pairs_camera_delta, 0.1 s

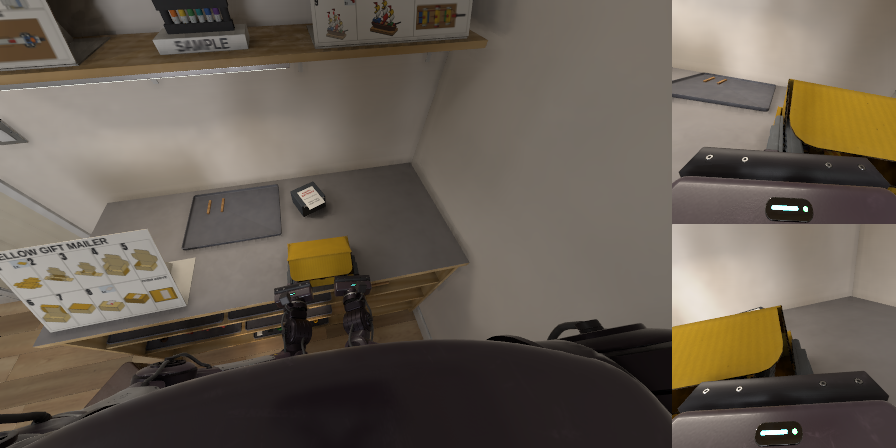R 43 122 769, -9 -74 66, 99 -2 11, 22. L -149 147 757, -20 -73 65, 98 -21 6, 3. Base. Head -9 54. Camera 1605, 0 -58 -81

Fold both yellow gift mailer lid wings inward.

R: position x=+0 y=+5 z=-5 grip=-1 | L: position x=+0 y=+1 z=+0 rotation rx=-0.2 ry=+0.2 rz=-0.2 grip=+2 | base forward=+0 left=+0 turn_left=+0.0
